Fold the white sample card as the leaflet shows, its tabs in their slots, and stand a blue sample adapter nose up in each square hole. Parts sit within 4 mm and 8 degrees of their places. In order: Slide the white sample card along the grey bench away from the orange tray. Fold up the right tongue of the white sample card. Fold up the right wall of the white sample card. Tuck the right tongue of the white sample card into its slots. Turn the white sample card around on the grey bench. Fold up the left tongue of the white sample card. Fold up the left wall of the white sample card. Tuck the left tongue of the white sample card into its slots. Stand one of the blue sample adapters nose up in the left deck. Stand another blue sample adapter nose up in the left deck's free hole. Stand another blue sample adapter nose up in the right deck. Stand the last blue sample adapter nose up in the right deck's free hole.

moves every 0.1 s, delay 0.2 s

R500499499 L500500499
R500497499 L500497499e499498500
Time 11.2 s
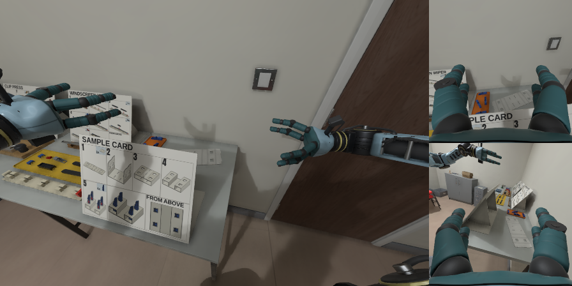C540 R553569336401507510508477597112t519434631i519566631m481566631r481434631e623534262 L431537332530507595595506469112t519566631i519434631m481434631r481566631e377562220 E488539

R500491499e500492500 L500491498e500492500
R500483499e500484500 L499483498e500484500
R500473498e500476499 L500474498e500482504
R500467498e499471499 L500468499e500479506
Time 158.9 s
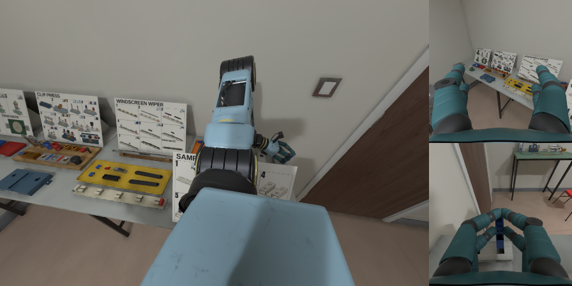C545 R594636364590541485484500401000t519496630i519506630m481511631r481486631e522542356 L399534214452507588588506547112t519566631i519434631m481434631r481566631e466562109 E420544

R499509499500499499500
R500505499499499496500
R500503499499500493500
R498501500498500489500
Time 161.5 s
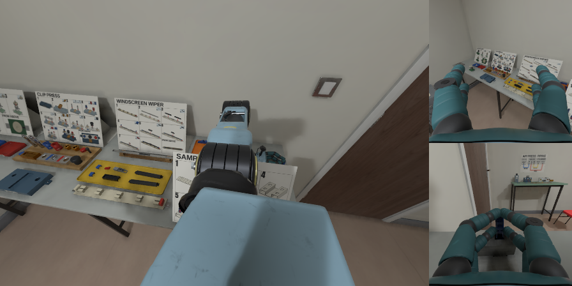C544 R589647365599504485484500401006t519488630i519510630m481514631r481484631e523571356 L399535214452507587588506548112t519566631i519434631m481434631r481566631e466562109 E420544

Rm500504500r500497500
Rm500501500
R496498500500500501500m500499500r500501500
R488494502500500503500i500501500
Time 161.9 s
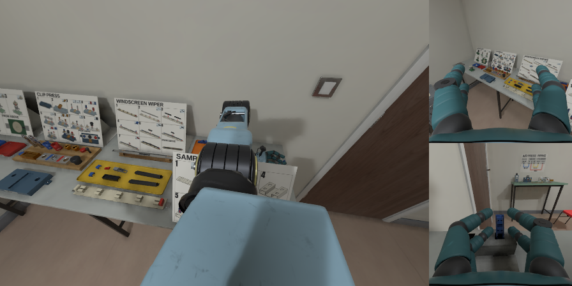C544 R589647364599504484484500401023t519480631i519519631m481522631r481479631e523571356 L399534214452507587588506548112t519566631i519434631m481434631r481566631e466562109 E420544

R484485503501500507500
R486471502502500511500
R494458500503500517500
R504448498503500522500e502412493
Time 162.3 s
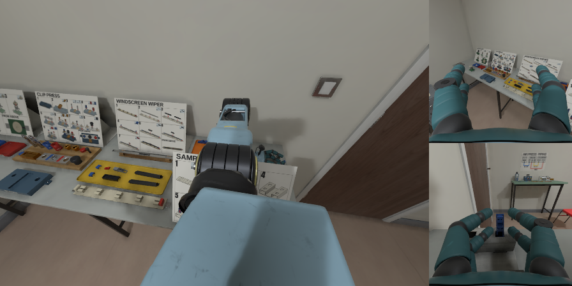C545 R585644365599508485485500401024t519480631i519520631m481521631r481480631e522564357 L399534214452507587588506548112t519566631i519434631m481434631r481566631e466562109 E420544

R499454501498499526500
R482472508487496529500
R462491516478491530500
R448503523472486531500
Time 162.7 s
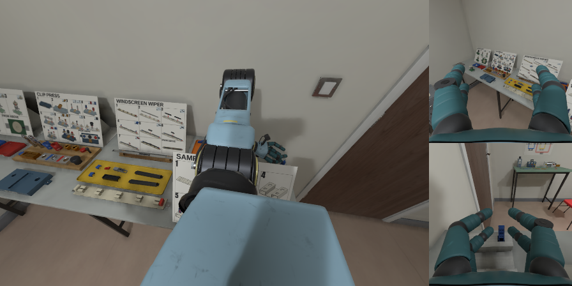C544 R584631366594531486487497401024t519480631i519520631m481521631r481480631e523538355 L399535214452507587588506548112t519566631i519434631m481434631r481566631e466562109 E420544

R439508527470482531500
R435510529471479532500
R432511529473477532500
R429511530475475532500e515500496
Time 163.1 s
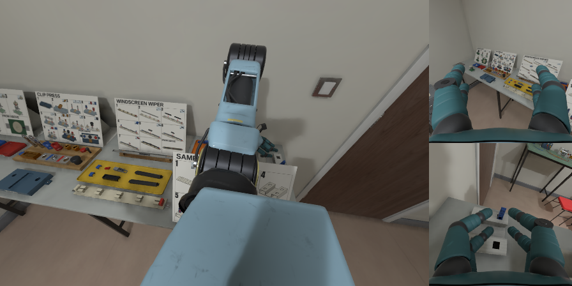C545 R566633374580559486511464407024t519480631i519520631m481521631r481480631e525530351 L399535214452507587588506548112t519566631i519434631m481434631r481566631e466562109 E420544

R427511530476472532500e515506498
R424511531478470532500e513512501
R422512531481468532500e509517504
R420512532484467531500e505520506
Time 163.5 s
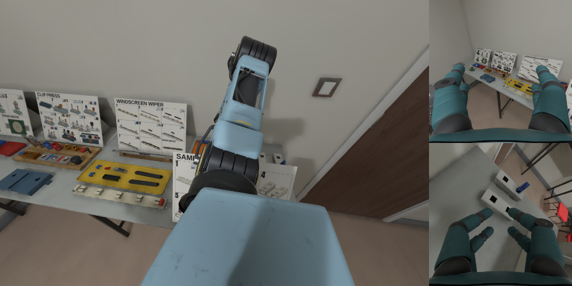C544 R543637383560579487549451428024t519480631i519520631m481521631r481480631e529531350 L399534214452507587588506547112t519566631i519434631m481434631r481566631e466562109 E420544

R418512532486466531500e502525508
R416511532489465531500
R415509532492463531500
R415508532495462531500
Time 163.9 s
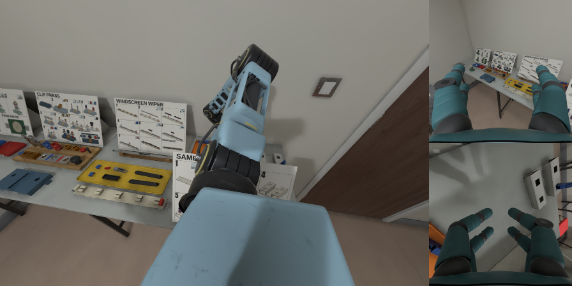C544 R520640392539592489580461455024t519480631i519520631m481521631r481480631e530538353 L399534214452507587588506547112t519566631i519434631m481434631r481566631e466562109 E420544

R428505527497468526500
R452503518499479517500
hold
hold
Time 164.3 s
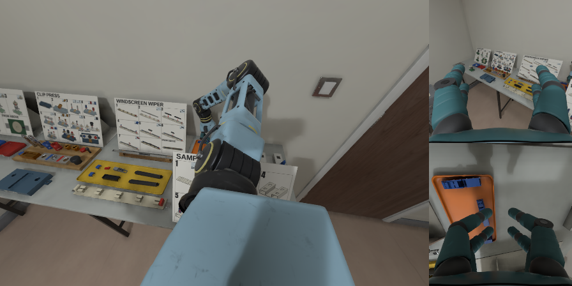C545 R495643402513599492599486491024t519480631i519520631m481521631r481480631e527547356 L399534214452508587588506548112t519566631i519434631m481434631r481566631e466562109 E420544

hold
hold
R500499499500500501500
hold
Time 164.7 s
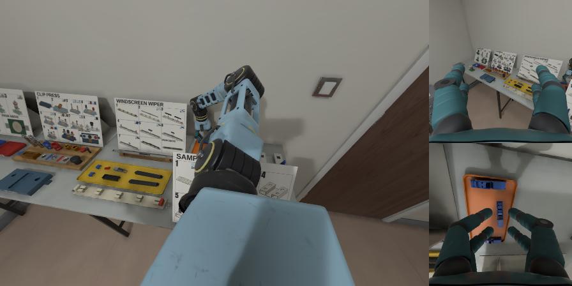C545 R491643403509599493600491497024t519480631i519520631m481521631r481480631e527548356 L399534214452507587588506548112t519566631i519434631m481434631r481566631e466562109 E420544

hold
hold
R502516499
R503531499
R504539499
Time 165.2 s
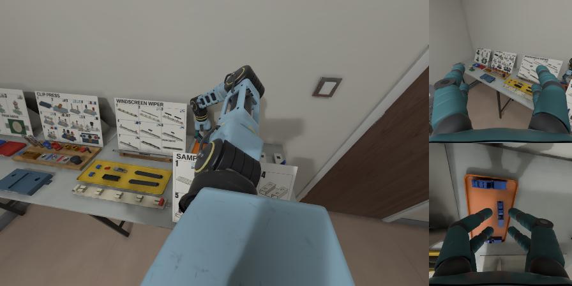C544 R491644403508599493600492497024t519480631i519520631m481521631r481480631e526548356 L399534214452507587588506548112t519566631i519434631m481434631r481566631e466562109 E420544

R504537499
R503527499
R503518499
hold
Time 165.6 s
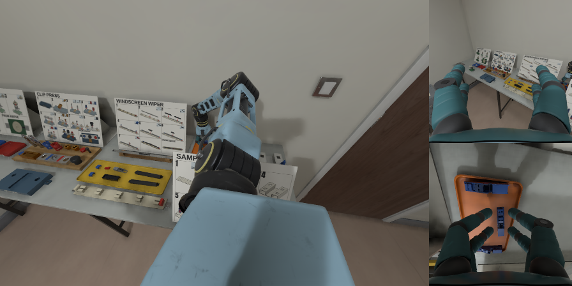C545 R492656403508599492600491497024t519480631i519520631m481521631r481480631e523555357 L399534214452508587588506548112t519566631i519434631m481434631r481566631e466562109 E420544

hold
R501501499
hold
hold
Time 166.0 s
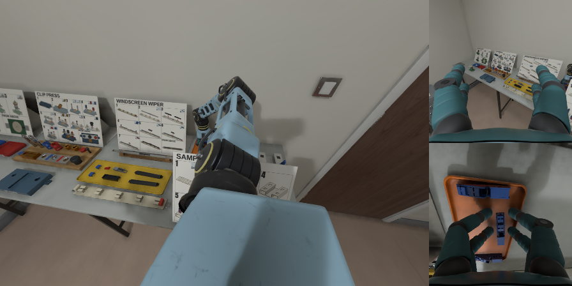C545 R492658403508599493600492497024t519480631i519520631m481521631r481480631e522556357 L399534214452507587588506548112t519566631i519434631m481434631r481566631e466562109 E420544

hold
Rt500505500i500495500m500496500r500504500
hold
Ri500495500r500504500
Rt500505500i500495500m500496500r500504500
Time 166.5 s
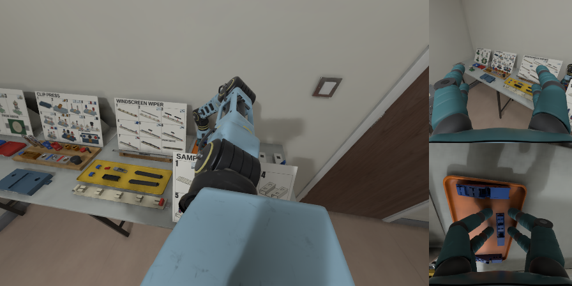C545 R492658403508599493600492497018t519483631i519517631m481518631r481482631e522556357 L399534214452507587588506548112t519566631i519434631m481434631r481566631e466562109 E420544

Rt500505500i500495500m500496500r500504500
Ri500495500r500504500
Rt500505500i500495500m500496500r500504500
Rt500505500i500495500m500501500r500499500
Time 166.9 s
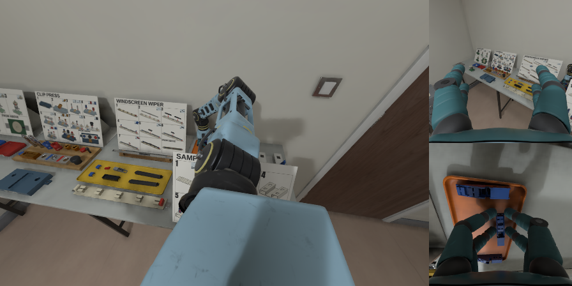C545 R492658403508599493600491497007t519489631i519511631m481515631r481486631e522556357 L399534214452507587588506548112t519566631i519434631m481434631r481566631e466562109 E420544

Rt500505500i500495500r500499500
Rt500505500i500495500
Rt500502499i500496498m500494498r500506498
Rt500508496i500486493m500483494r500517494
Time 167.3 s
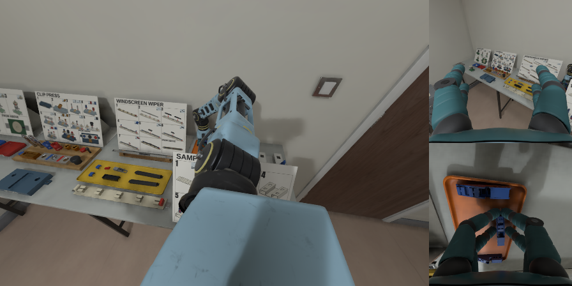C545 R492658403508599493600492497000t519493631i519507632m481516631r481485631e522556357 L399534214452507587588506548112t519566631i519434631m481434631r481566631e466562109 E420544

Rt500515491i500475485m500473487r500527487
Rt500519488i500471480m500468482r500532481
Rr500531482
Rt500518490
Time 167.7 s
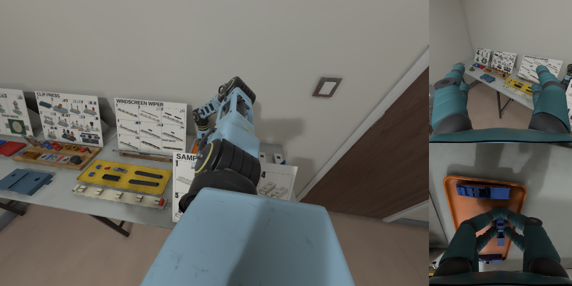C545 R492658403508599493600491497000t519495630i519505630m481513630r481488631e522556357 L399534214452507587588506548112t519566631i519434631m481434631r481566631e466562109 E420544

hold
hold
Ri500472481
hold
hold
R500498499
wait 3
R500493499
R500484500
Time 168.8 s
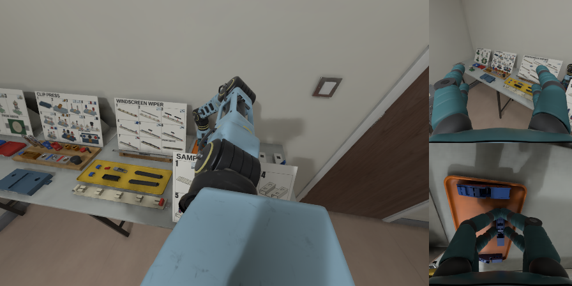C545 R492658403508599493600491497000t519495630i519505630m481512630r481488631e522556357 L399534214452507587588506548112t519566631i519434631m481434631r481566631e466562109 E420544

R499470501
R502461501500502499500
R523464495501510492500
R548473488501520485500
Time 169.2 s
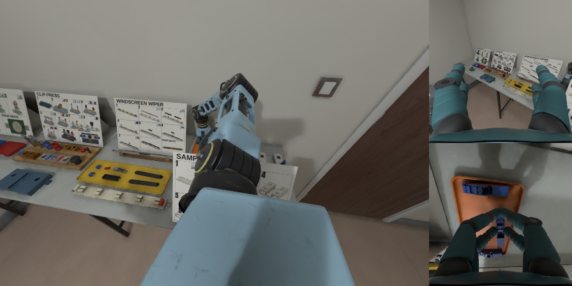C545 R492651403508599493600491497000t519495630i519505630m481512630r481488631e524552357 L399534214452507587588506548112t519566631i519434631m481434631r481566631e466562109 E420544

R568481483503527479500e517473491
R577484481504531476500e514475491
R580484480506532475500
R581484479508533474500
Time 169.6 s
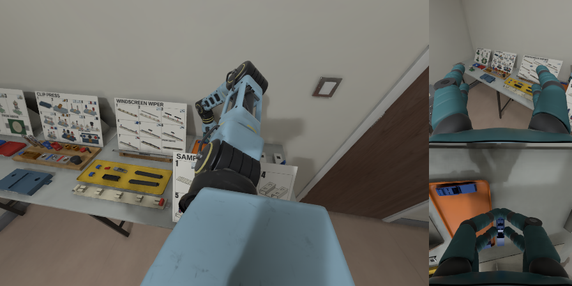C545 R512643399527596491591472469000t519495630i519505630m481512630r481488631e529543354 L399534214452507587588506547112t519566631i519434631m481434631r481566631e466562109 E420544

R580483479511532473500
R580483479513531472500
R578483480515530472500
R577483481516528472500
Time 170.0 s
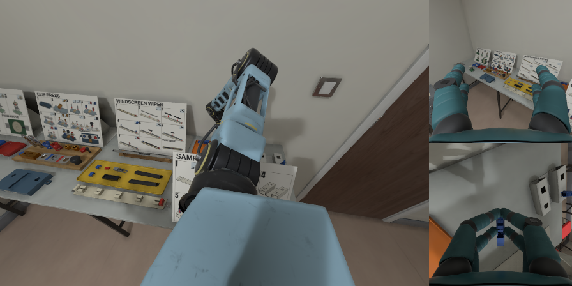C544 R537638393549586489564455437000t519495630i519505630m481512630r481488631e531535351 L399534214452507587588506548112t519566631i519434631m481434631r481566631e466562109 E420544

R575483481518527472500
R574483482520525472500e493495500
R572484482522524472500
R570484482524522472500
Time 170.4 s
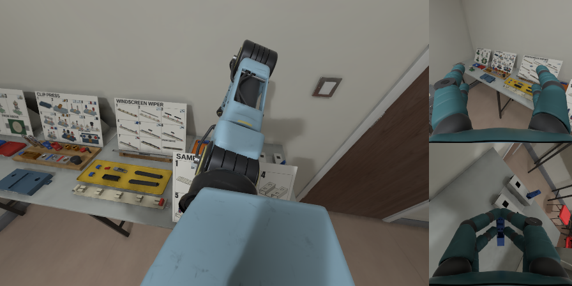C544 R557633388567573487533455417000t519495630i519505630m481512630r481488631e528531351 L399534214452507587588506548112t519566631i519434631m481434631r481566631e466562109 E420544

R568485482525521472500
R566485482526519472500
R564485483527517472500
R559485485527514473500
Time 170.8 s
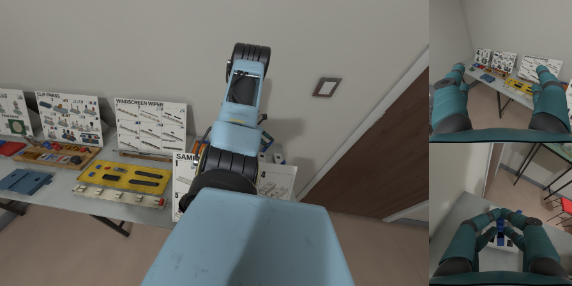C544 R581628382584552486498477403000t519495630i519505630m481512630r481488631e526533352 L399534214452507587588506548112t519566631i519434631m481434631r481566631e466562109 E420544

R543489489520510480500
R525493493
hold
hold
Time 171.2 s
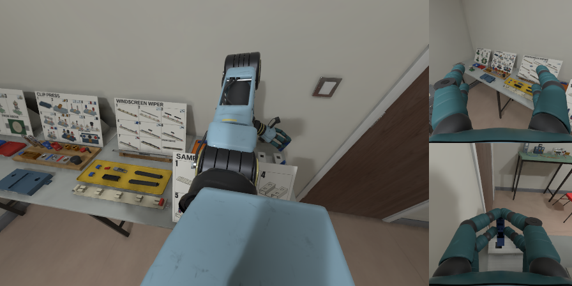C545 R594624379592537485485498401000t519495630i519505630m481512630r481488631e523538354 L399534214452507587588506547112t519566631i519434631m481434631r481566631e466562109 E420544

R502499499501500499500
R501499499
hold
hold
R502514500501498504500
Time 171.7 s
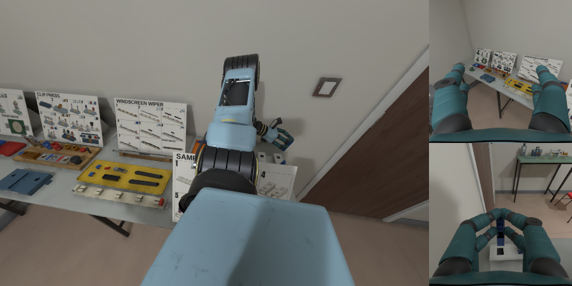C544 R595624379592536486485500401000t519495630i519505630m481512630r481488631e523538354 L399534214452507587588506548112t519566631i519434631m481434631r481566631e466562109 E420544

R504528500501496507500
R505537500501496510500
R504536499501498510500
R503529499501499508500
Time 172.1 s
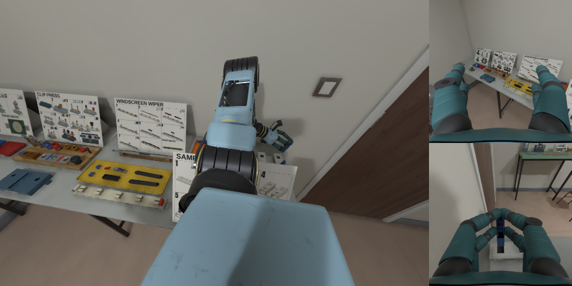C544 R596632379590542489488500401000t519495630i519505630m481512630r481488631e524541355 L399534214452507587588506547112t519566631i519434631m481434631r481566631e466562109 E420544

R502520499
R500513499501499501500
R500509499500499499500
R500505499500500496500
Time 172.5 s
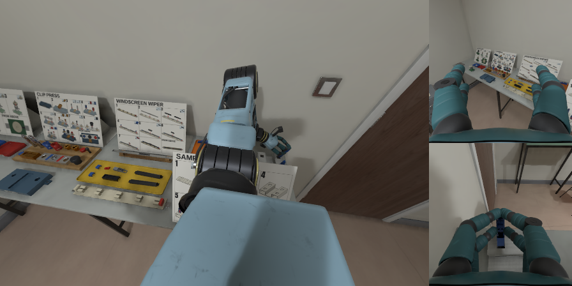C545 R596639379588547489488500401000t519495630i519505630m481512630r481488631e524546356 L399534214452507587588506547112t519566631i519434631m481434631r481566631e466562109 E420544

R500503499499500493500
R498501499499500489500
R495501500499500485500
R492502500498500482500
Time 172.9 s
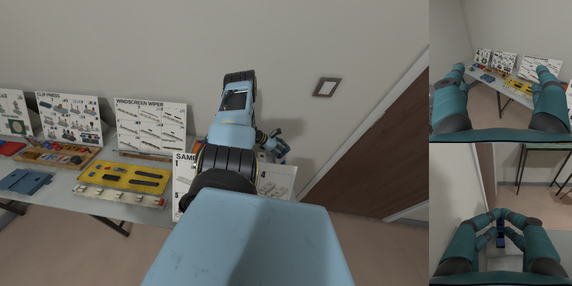C544 R596640379591541489488500401000t519495630i519505630m481512630r481488631e524550357 L399534214452507587588506548112t519566631i519434631m481434631r481566631e466562109 E420544

R490503501498500481500
R491506501498500482500
R492509500499500485500
R494513500499499488500
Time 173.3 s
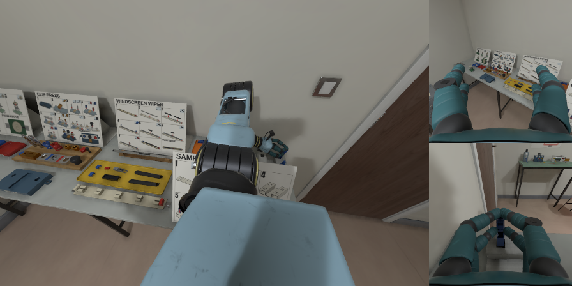C545 R593641380597521488488500401000t519495630i519505630m481512630r481488631e523559357 L399534214452507587588506548112t519566631i519434631m481434631r481566631e466562109 E420544

R495514499499499491500
R497513499499499493500
R498512499499500495500
R499509499500500497500
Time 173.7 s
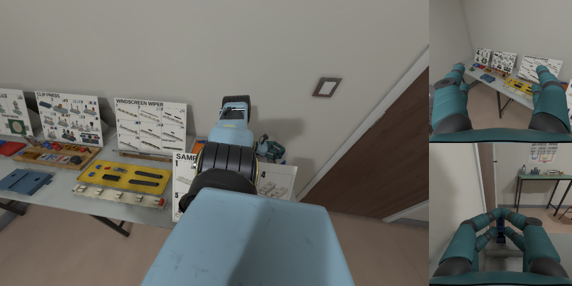C545 R592645380599511488488500401000t519495630i519505630m481512630r481488631e523569356 L399534214452507587588506547112t519566631i519434631m481434631r481566631e466562109 E420544

R499507499
hold
hold
hold
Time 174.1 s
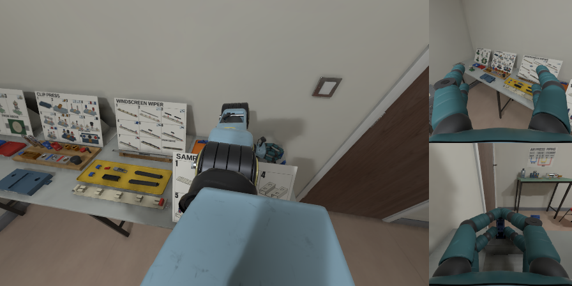C545 R591647380599509488488500401000t519495630i519505630m481512630r481488631e523573356 L399534214452507587588506547112t519566631i519434631m481434631r481566631e466562109 E420544

hold
Rt500515491i500475484m500473485r500528484
Rt500502497i500491494m500487494r500514493
Rt500487501i500511500m500504500r500496499
Rt500482502i500518501m500511501r500489501
Rm500512501r500488501
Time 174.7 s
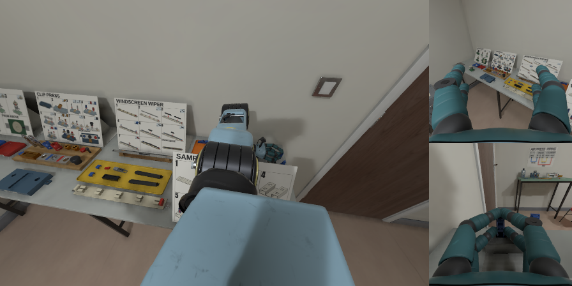C545 R591647380599509488488500401002t519489630i519508629m481514630r481486630e523573356 L399534214452507587588506548112t519566631i519434631m481434631r481566631e466562109 E420544

Rt500491501r500490501
Rm500504500r500496500
hold
R496498500500500501500m500499500r500501500
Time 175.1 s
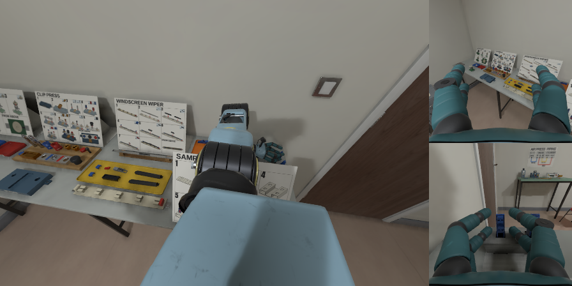C544 R591647380599509488488500401029t519477631i519522631m481524631r481476631e523573356 L399534214452507587588506548112t519566631i519434631m481434631r481566631e466562109 E420544

R488494501500500503500
R484485502501500507500r500501500
R486471502502500511500
R495457500502500517500
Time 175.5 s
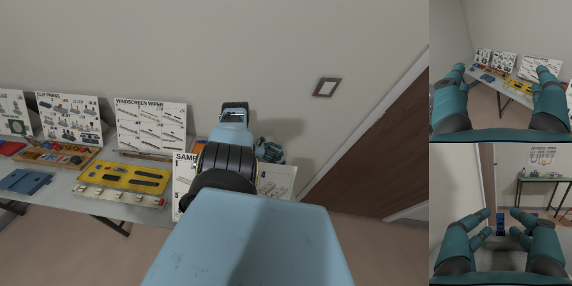C545 R588645380598513489488500401030t519477631i519523631m481523631r481477631e522570356 L399534214452507587588506548112t519566631i519434631m481434631r481566631e466562109 E420544

R504447498503500522500e510411494
R502454496494499526500
R489474493479494529500
R475495491465488530500
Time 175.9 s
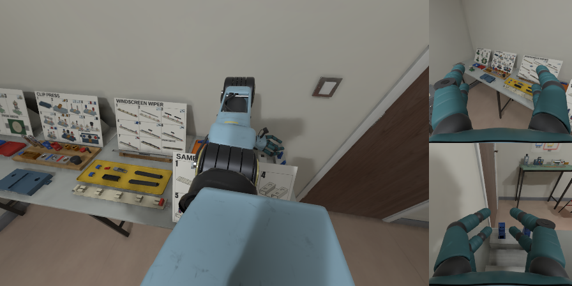C545 R587633381594532490490499401030t519477631i519523631m481523631r481477631e524546356 L399535214452507587588506548112t519566631i519434631m481434631r481566631e466562109 E420544

R463508492457482531500
R457513493455477531500
R453514494456474532500
R450513495458470533500e517487489
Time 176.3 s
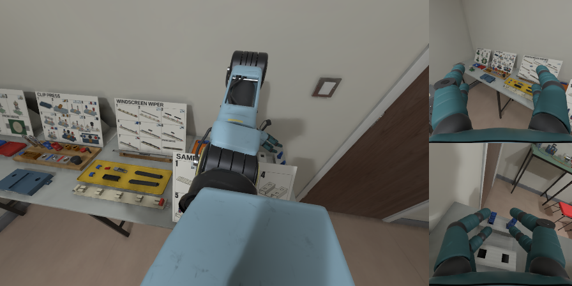C545 R576634378580558485517455412030t519477631i519523631m481523631r481477631e527534352 L399535214452507587588506548112t519566631i519434631m481434631r481566631e466562109 E420544

R448512494460468534500e519490489
R446511495463465535500e521493489
R444510496466463535500
R442510497469460536500
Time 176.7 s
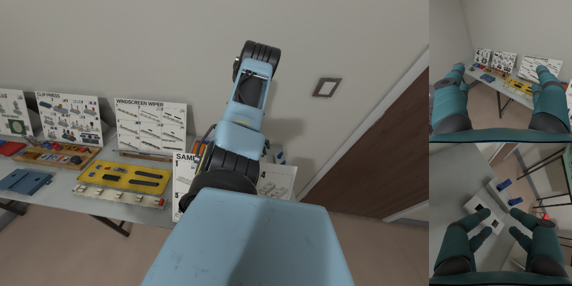C544 R559638376562576481561438450030t519477631i519523631m481523631r481477631e532531349 L399534214452507587588506548112t519566631i519434631m481434631r481566631e466562109 E420544

R441509497472458536500
R439509497475457536500
R438507498479455537500
R437506499482454537500
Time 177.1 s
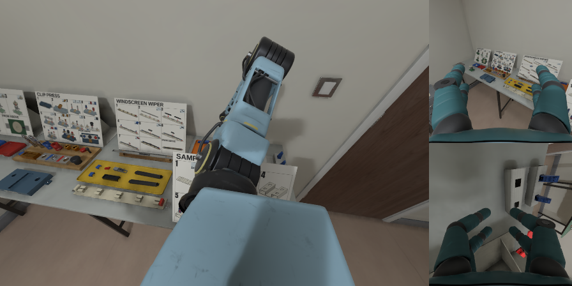C544 R542641376542588478589456495030t519477631i519523631m481523631r481477631e538531347 L399534214452507587588506547112t519566631i519434631m481434631r481566631e466562109 E420544

R436505500486453538500e520517496
R436504501489452538500e519520497
R435502501493452538500e517522498
R434500502497451538500e514522499
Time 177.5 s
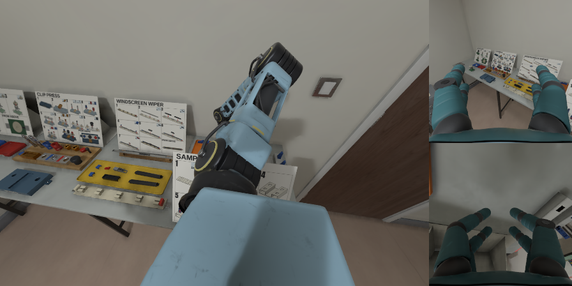C544 R520643375514596476586500552030t519477631i519523631m481523631r481477631e544535345 L399534214452507588588506547112t519566631i519434631m481434631r481566631e466562109 E420544

R434498503501451537500e512524500
R434496503504451537500
R435494504508451537500
R445494504509460532500
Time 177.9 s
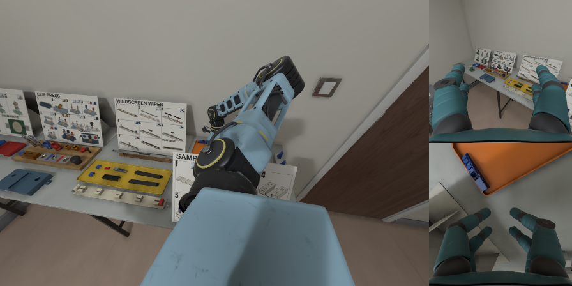C544 R501643376491597477549525584030t519477631i519523631m481523631r481477631e547542346 L399534214452507588588506547112t519566631i519434631m481434631r481566631e466562109 E420544

R464495502507474522500
R482497501504487512500
hold
hold
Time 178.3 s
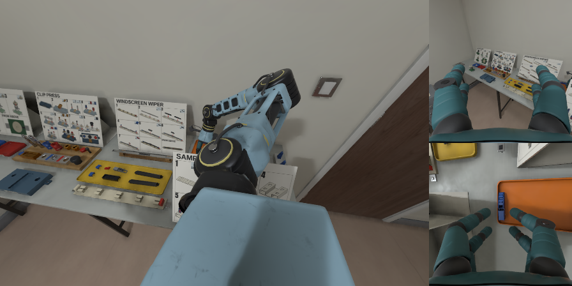C545 R487641377473593477509526596030t519477631i519523631m481523631r481477631e548547346 L399534214452507587588506547112t519566631i519434631m481434631r481566631e466562109 E420544

hold
hold
R500516495500501500500
R500531490500502500500
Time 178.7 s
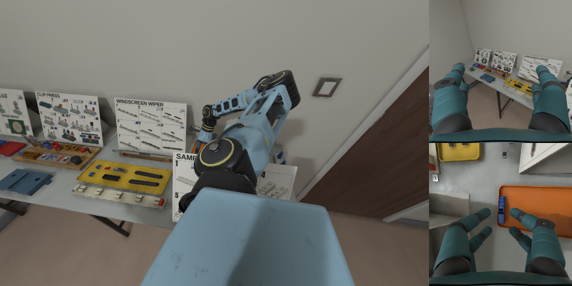C544 R486641377472593477508526596030t519477631i519523631m481523631r481477631e549548346 L399534214452507587588506548112t519566631i519434631m481434631r481566631e466562109 E420544

R499539488
R500536489
R500527492
R500517494
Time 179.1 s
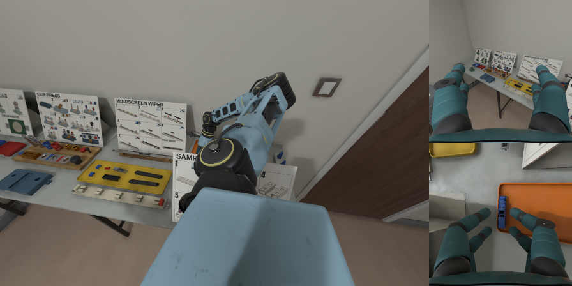C545 R486653374471593478510526596030t519477631i519523631m481523631r481477631e545550348 L399534214452507587588506548112t519566631i519434631m481434631r481566631e466562109 E420544

R500509496
R501504498
hold
hold
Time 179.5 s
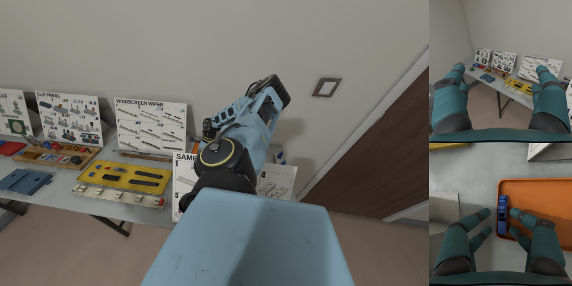C544 R486656373471593478510526596030t519477631i519523631m481523631r481477631e544552350 L399534214452507587588506548112t519566631i519434631m481434631r481566631e466562109 E420544

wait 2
Rt500505500i500494500m500495500r500506500
hold
Rt500505500m500495500
Rt500505500i500494500m500495500r500506500
Rt500505500i500494500m500495500r500506500
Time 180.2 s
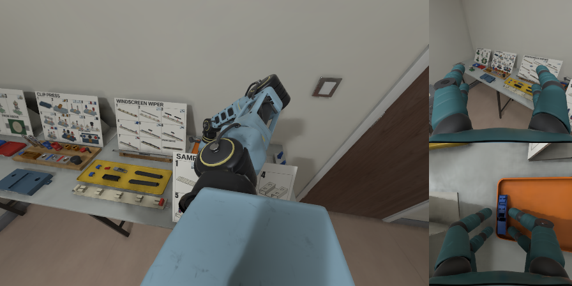C544 R486656373472593478510526596022t519481631i519519631m481519631r481481631e544552350 L399534214452507587588506548112t519566631i519434631m481434631r481566631e466562109 E420544

Rt500505500m500495500r500506500
Rt500505500i500494500m500495500r500506500
Rt500505500i500494500m500499500r500501500
Rt500505500i500494500m500500499r500500499
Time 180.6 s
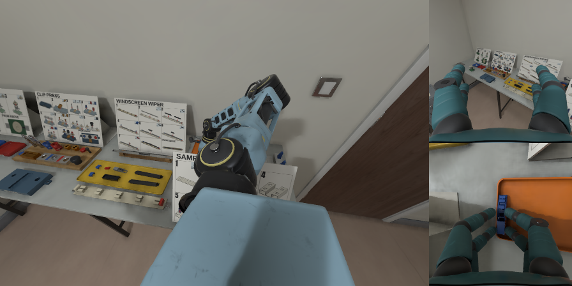C544 R486656373471593478510526596009t519487631i519512631m481515632r481486632e544552350 L399534214452507587588506548112t519566631i519434631m481434631r481566631e466562109 E420544

Rt500505500i500494500m500500499
Rt500506500r500501499
Rt500502499i500496498m500495499r500507498
Rt500508495i500487492m500485494r500517493
